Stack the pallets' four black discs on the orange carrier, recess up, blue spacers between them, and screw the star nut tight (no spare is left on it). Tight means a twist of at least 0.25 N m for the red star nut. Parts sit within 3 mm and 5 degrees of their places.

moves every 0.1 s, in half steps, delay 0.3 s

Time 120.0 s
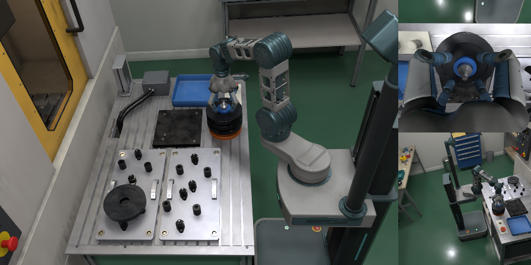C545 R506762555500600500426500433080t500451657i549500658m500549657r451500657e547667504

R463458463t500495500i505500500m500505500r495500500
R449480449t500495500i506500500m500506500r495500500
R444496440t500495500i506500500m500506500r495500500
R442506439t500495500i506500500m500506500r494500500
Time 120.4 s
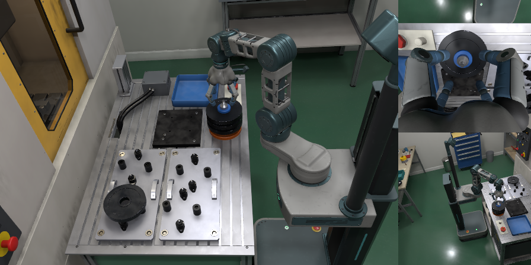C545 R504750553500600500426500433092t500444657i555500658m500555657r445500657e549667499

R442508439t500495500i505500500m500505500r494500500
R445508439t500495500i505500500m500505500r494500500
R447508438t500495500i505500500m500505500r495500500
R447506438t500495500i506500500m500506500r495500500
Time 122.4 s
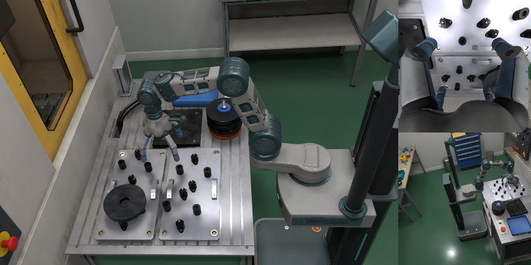C545 R443754487501600500426500433155t500413657i587500658m500587657r413500657e512673478

R445520439t500496499m500504499r496500499
R444524440t500495498i505500498m500505498r495500498
R445528442t500495497i505500497m500505497r495500497
R448530447t500496497i505500497m500505497r495500497
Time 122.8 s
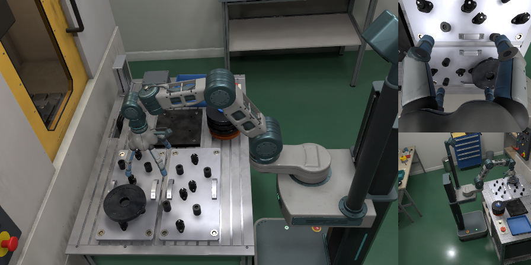C545 R431756473501600500426501433160t500407657i593500657m500593657r407500657e502678472

R452532452t500496498i504500497m500504498r496500498
R456534456
R463534460m500502499r498500499
R468530464
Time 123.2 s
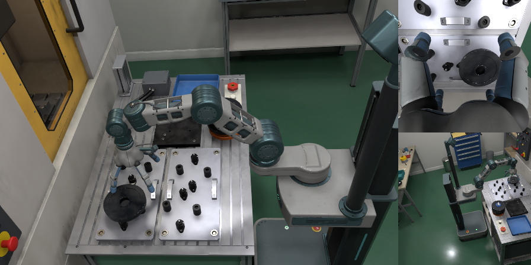C545 R419762461501600500426501433160t500401654i599500655m500599654r402500654e490688465

R473524473
R479520479
R485514484
R490508490
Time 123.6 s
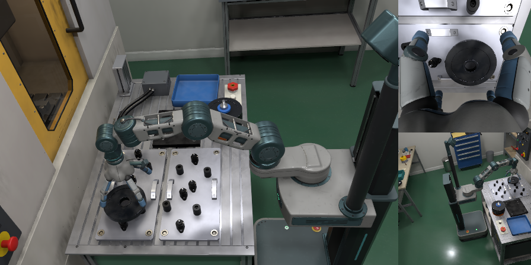C545 R411769452501600500426500433160t500398653i601500653m500601653r399500653e482699460

hold
R499500499
hold
hold
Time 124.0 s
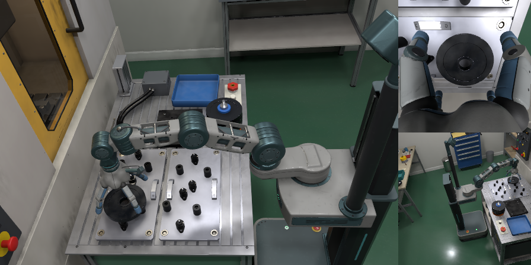C545 R408773448500600500426500433160t500398653i601500653m500602653r398500653e479705457

R500508500t500501500m500499500r501500500
R500516500t500502501i499500501m500498501r502500501
R497524500
R496528501t500502501i498500501m500498501r502500501
R499530501t500505502i495500502m500496502r504500502
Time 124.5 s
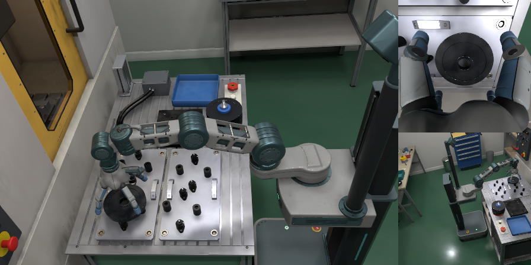C545 R407773448500600500426500433160t500398653i601500653m500601653r399500653e479705457

R500530500t500502501i498500501m500498501r502500501
R500524500t500504501i496500502m500497501r503500501
R500518500t500499499i500500501m500500501r500500501
R500510500t500503501i495500502m500495502r504500502
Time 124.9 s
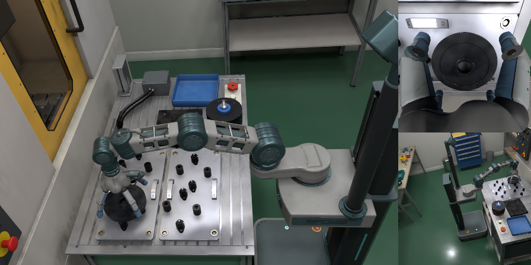C545 R407779448500600500426500433160t500402655i599500654m500599654r401500654e478707457

R500504500t500498500i501500500m500501500r499500500
hold
Ri503500499
Rt500505502i495500502m500496502r504500502
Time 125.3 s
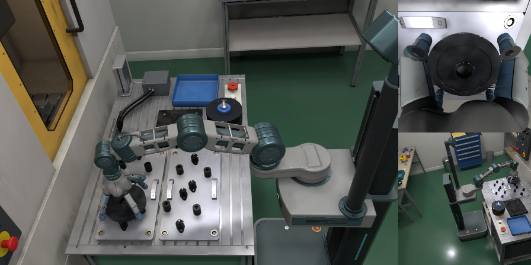C545 R407783448500600500426500433160t500404655i596500656m500597656r403500655e478708457

Rt500506502i494500502r504500502
Rt500505502r504500502
Rt500506501i494500501m500496501r503500501
Rt500505500i494500500m500494500r506500500
Rt500500499
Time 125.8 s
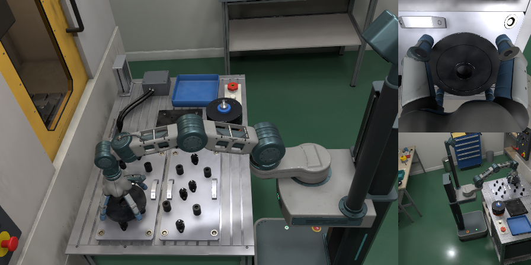C545 R407783448500600500426500433160t500408657i592500657m500594657r406500657e478708457

Rt500498500i501500500m500495500r505500500
Rt500508502i490500503m500491503r509500503
Rt500523505i468500506m500470506r531500507
Rt500536504i447500502m500449503r551500504
Rt500539504i441500500m500442501r558500501
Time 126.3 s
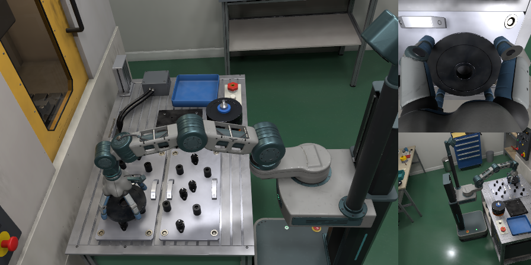C545 R407783448500600500426500433160t500409657i590500657m500588657r411500657e478708457

hold
hold
R500498500
R500492500
R500480500
